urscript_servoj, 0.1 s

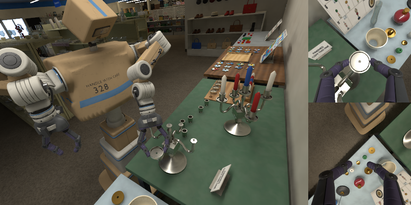R joints 146 51 -122 133 -77 31 115, 288 -326 262, 0 0 -100, 62 78 1, 36, tips 0 -27 146, 0 26 146. L joints 110 -16 -113 71 -51 1 -124, 483 -95 182, 41 -28 -87, -58 -82 -1, 46, tips 0 32 146, 0 -31 146. Torso joints 481. Base. Camera 782 -338 637, -63 57 -53, 72 69 -12
servoj([2.5459, 0.8939, -2.1337, 2.3277, -1.3466, 0.5454, 2.0059]) # right
rq_move(182) # right
set_thumb([0.000, -0.027, 0.146]) # right
set_index([0.000, 0.026, 0.146]) # right
servoj([1.9159, -0.2758, -1.9781, 1.2362, -0.8909, 0.0093, -2.1560]) # left
rq_move(161) # left
set_thumb([0.000, 0.032, 0.146]) # left
set_index([0.000, -0.031, 0.146]) # left
set_torso([0.481])
set_base([0.000, 0.000, 0.0000])

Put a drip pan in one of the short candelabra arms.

set_index([0.000, 0.027, 0.146]) # right
servoj([1.9016, -0.2755, -1.9871, 1.2376, -0.8813, -0.0045, -2.1579]) # left
rq_move(191) # left
set_thumb([0.000, 0.020, 0.143]) # left
set_index([0.000, -0.015, 0.143]) # left
set_base([0.000, 0.000, 0.0003])
